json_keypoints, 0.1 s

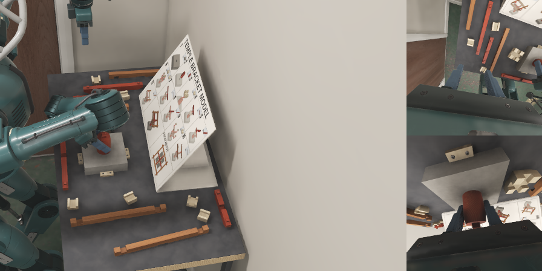R 356 -3 907, 60 1 -80, -1 100 0, 43. L 335 317 1072, 0 0 -100, 0 -100 0, 50. Base. Camera 233 -1152 2200, 24 64 -73, 96 -24 11
{"right": {"points": [283.7, -3.6, 1002.4, 356.5, -34.3, 906.7, 356.0, 28.9, 907.0]}, "left": {"points": [335.3, 316.9, 1191.9, 335.3, 282.0, 1071.9, 335.4, 351.8, 1071.9]}, "base": [0.0, 0.0, 0.000]}

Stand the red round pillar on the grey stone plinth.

{"right": {"points": [284.6, -3.6, 1002.1, 356.7, -41.3, 905.8, 356.1, 35.9, 906.1]}, "left": {"points": [335.3, 314.9, 1194.9, 336.1, 270.0, 1074.9, 334.6, 359.8, 1074.9]}}
